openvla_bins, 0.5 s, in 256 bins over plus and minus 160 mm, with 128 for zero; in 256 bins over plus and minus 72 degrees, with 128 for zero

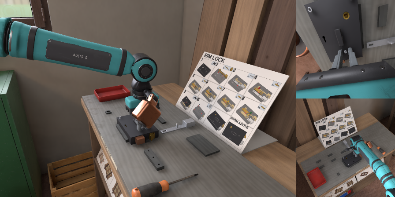R -20 103 786, 0 91 41, 90 -18 40, 18. Camera 478, 0 -91 -41

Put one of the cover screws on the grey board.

128 127 128 128 128 128 29
